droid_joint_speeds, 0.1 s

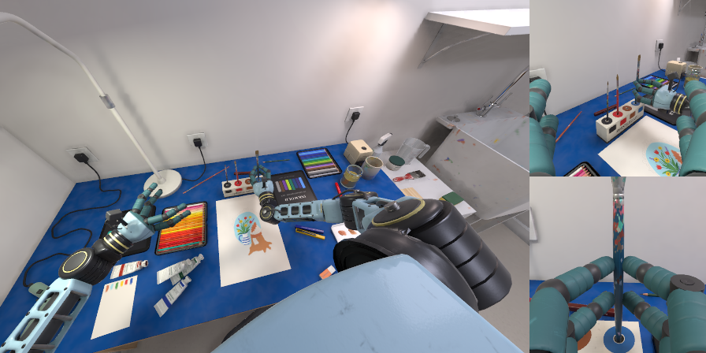R joints 24 40 -67 76 -65 -66 -144, 582 -326 136, 94 -34 5, -35 -94 2, 5, tips 19 -10 131, 19 11 131, -19 11 131, -19 -10 131. L joints 25 40 -46 94 142 -31 -8, 521 25 275, 38 -93 0, -93 -38 0, 112, tips 19 66 131, 19 -66 131, -19 -66 131, -19 66 131. Torso joints 762. Base. Head -34 49. Camera 118 -44 720, 54 -37 -75, -56 -83 0

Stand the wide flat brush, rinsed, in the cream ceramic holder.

[0.01, -0.06, -0.02, -0.12, -0.04, 0.01, 0.07, 1.00, 0.000, 0.000, 0.000, 0.000, 0.000, 0.000, 0.000, 0.000, 0.000, 0.000, 0.000, 0.000, 0.00, 0.00, 0.00, 0.00, 0.00, 0.00, 0.00, 0.00, 0.000, 0.000, 0.000, 0.000, 0.000, 0.000, 0.000, 0.000, 0.000, 0.000, 0.000, 0.000, 0.000, 0.000, 0.000, 0.00, 0.00, 0.00]
